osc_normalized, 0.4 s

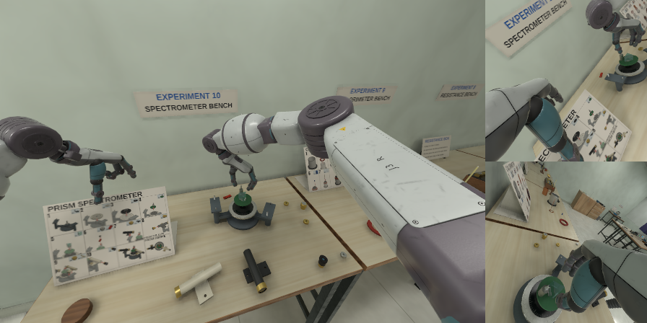R 771 -107 1080, 0 0 -100, -43 -90 0, 50, tips 21 22 153, 34 93 155, 9 93 154. L 665 358 1207, 1 0 -100, -94 34 -1, 85, tips 22 14 152, 22 -129 153, 9 -54 93. Base. Head -9 29. Camera 141 -13 1558, 87 -13 -48, -15 -99 0

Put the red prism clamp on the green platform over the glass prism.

[-0.068, -0.268, 0.326, -0.005, -0.001, 0.508, 0.16, 0.000, 0.000, 0.000, 0.000, 0.000, 0.000, 0.000, 0.000, 0.000, 0.247, -0.372, -0.099, -0.033, 0.004, 0.165, -0.07, -0.002, -0.093, 0.011, 0.000, 0.109, 0.010, 0.000, 0.000, 0.000, 0.000, 0.000, 0.000, 0.000, 0.000]
